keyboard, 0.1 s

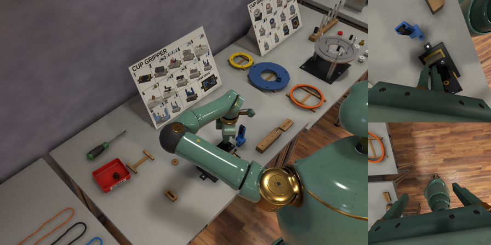R 756 952 880, 0 100 0, 82 0 -57, 110. L 161 1086 834, 0 100 0, -1 0 -100, 8. Base. Camera 1184, 0 76 65, 100 0 0

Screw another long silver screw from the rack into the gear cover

L> e12 x8
